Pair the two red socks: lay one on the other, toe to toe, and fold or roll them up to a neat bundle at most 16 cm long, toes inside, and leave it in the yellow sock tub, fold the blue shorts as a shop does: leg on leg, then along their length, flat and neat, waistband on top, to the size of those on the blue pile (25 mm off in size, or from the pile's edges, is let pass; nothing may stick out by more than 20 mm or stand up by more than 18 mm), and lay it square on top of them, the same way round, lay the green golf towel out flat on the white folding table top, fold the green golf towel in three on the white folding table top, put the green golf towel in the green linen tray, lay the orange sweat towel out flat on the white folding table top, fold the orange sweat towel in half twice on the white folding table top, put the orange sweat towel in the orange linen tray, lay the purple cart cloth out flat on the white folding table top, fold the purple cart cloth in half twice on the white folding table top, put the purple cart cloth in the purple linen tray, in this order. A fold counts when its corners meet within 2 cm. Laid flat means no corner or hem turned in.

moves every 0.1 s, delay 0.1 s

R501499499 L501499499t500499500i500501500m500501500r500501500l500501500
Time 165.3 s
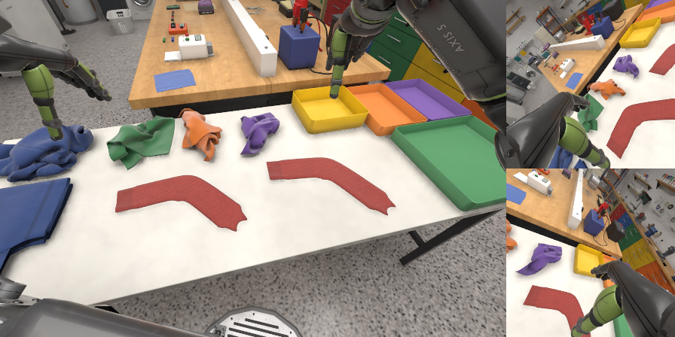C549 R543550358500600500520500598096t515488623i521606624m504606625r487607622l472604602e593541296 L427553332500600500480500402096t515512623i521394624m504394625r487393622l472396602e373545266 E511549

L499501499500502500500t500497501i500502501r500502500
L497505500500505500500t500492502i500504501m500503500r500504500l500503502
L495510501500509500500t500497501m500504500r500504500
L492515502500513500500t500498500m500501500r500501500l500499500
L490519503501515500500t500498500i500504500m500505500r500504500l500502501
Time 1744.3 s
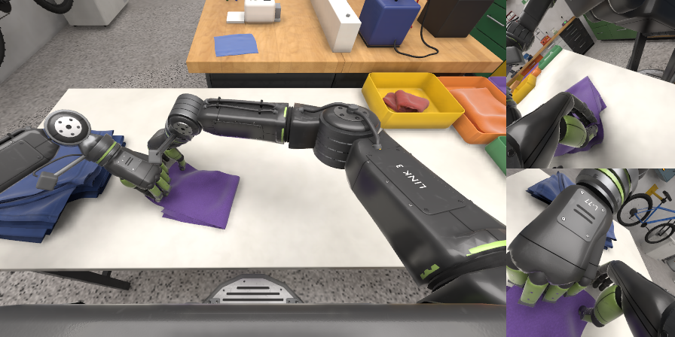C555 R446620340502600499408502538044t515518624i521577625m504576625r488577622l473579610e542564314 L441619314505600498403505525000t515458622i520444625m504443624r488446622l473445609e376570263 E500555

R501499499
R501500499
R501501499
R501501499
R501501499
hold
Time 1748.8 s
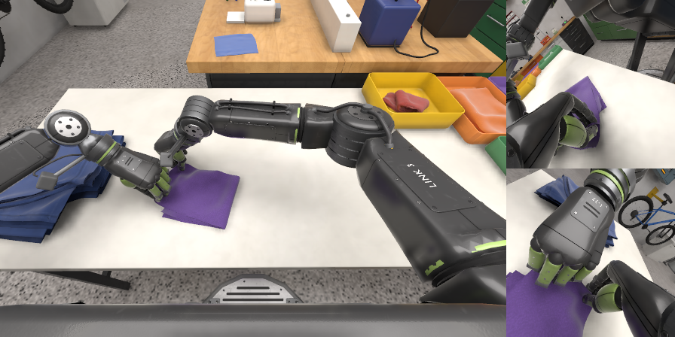C555 R451619338501600499406502535000t515539625i521551626m503551626r488547622l472549609e547564315 L441619314505600498403505525000t515458622i520444625m504443624r488446622l473445609e376570262 E500555

R500490498500496501500
R500492498500497500500
R500494499500498500500
R500495499500498500500
hold
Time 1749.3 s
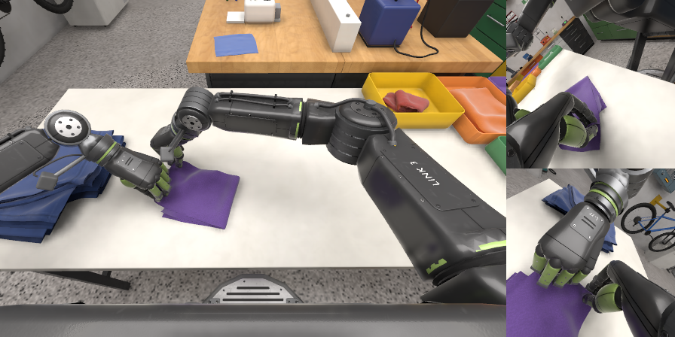C555 R450615337501600499404501529000t515539625i521551626m503551626r488547622l472549609e547563315 L441619314505600498403505525000t515458622i520444625m504443624r488446622l473445609e376570262 E500555

R501498499
hold
hold
R501498499499500501500 L500496500
R501498500498499502500 L500492501
R501498500497498502500 L500489502501500500500
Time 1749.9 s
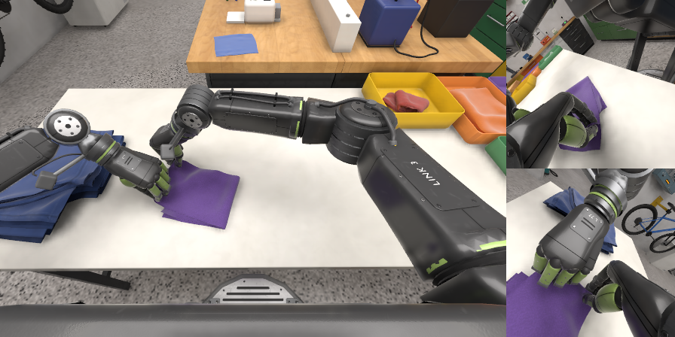C555 R450614337500600498404500528000t515539625i521551626m503551626r488547622l472549609e548563315 L440618315505600498403505525000t515458622i520444625m504443624r488446622l473445609e376570263 E500555

R501498500496498502500 L500489502
R501498499496498502500 L500491502
R501498499496499502500 L499493503
R501498500496499501500 L499496503
R501498500496499501500 L499500503500500501500
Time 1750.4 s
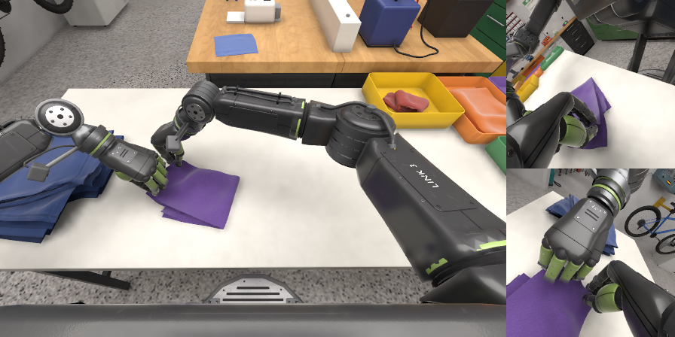C555 R450614337497600491403499525000t515539625i521551626m503551626r488547622l472549609e548565315 L440614317505600499403505525000t515458622i520444625m504443624r488446622l473445609e376569264 E500555

R501499499497499501500 L499504503501500502500
R501499499497499501500 L498507502
R501499499497499501500 L499508501500500501500
L499509501500500502500
R501499499499500500500 L499507501
